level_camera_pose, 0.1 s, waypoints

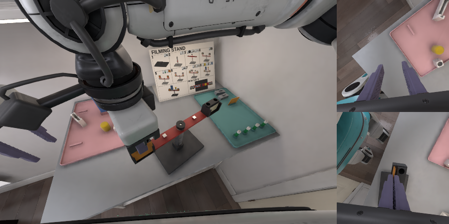R -68 269 124, 0 100 0, -57 0 82, 2. L -352 297 133, 0 100 0, 14 0 99, 45. Base. Head -3 48. Camera 1353, 0 74 67, 100 0 0
R483567281500600500443500582002 L412574283500600500514500599045 B500500500 E500500

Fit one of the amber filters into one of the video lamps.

R483568281500600500443500582003 L412574284 E498500
